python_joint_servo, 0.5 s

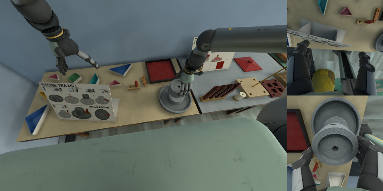R joints 108 57 -122 119 -69 1 -35, 450 -295 999, 1 3 -100, -100 -8 -1, 115, tips 0 -67 145, 23 61 147, 0 66 147, -23 61 147. L joints 133 40 -123 109 -77 29 -117, 506 240 1191, 0 0 -100, 0 -100 0, 126, tips 0 76 145, 23 -74 147, 0 -74 147, -23 -74 147. Torso joints 839. Base. Camera 122 -11 1546, 47 -7 -88, -14 -99 0
right.servo_j([1.883, 0.991, -2.123, 2.071, -1.210, 0.013, -0.618])
right.gripper.move(0.115)
right.move_thumb(0.000, -0.067, 0.145)
right.move_index(0.023, 0.061, 0.147)
right.move_middle(0.000, 0.066, 0.147)
right.move_ring(-0.023, 0.061, 0.147)
left.servo_j([2.326, 0.697, -2.155, 1.897, -1.337, 0.507, -2.050])
left.gripper.move(0.126)
left.move_thumb(0.000, 0.076, 0.145)
left.move_index(0.023, -0.074, 0.147)
left.move_middle(0.000, -0.074, 0.147)
left.move_ring(-0.023, -0.074, 0.147)
torso.move(0.839)
base.move(0.000, 0.000, 0.000)

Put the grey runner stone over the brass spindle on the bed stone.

right.servo_j([1.911, 1.050, -2.145, 2.078, -1.218, 0.008, -0.598])
right.gripper.move(0.100)
right.move_thumb(0.000, -0.041, 0.148)
right.move_index(0.023, 0.047, 0.148)
right.move_middle(0.000, 0.052, 0.149)
right.move_ring(-0.023, 0.049, 0.148)
left.servo_j([2.327, 0.699, -2.156, 1.899, -1.337, 0.506, -2.050])
